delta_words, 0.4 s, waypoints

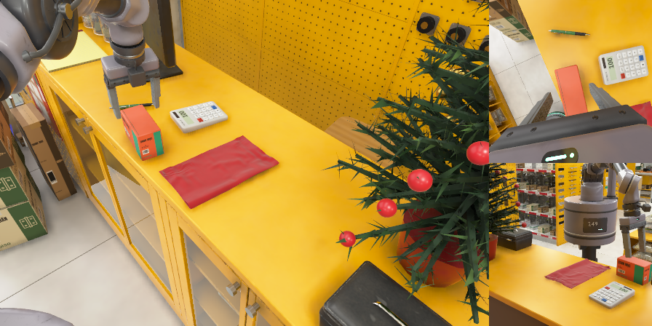R -247 478 715, -11 98 17, 85 0 53, 85. Camera 1580, 2 68 74, 100 -4 0

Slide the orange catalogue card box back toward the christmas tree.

R right 3 down 45 near 2 tipaway 0 close 2
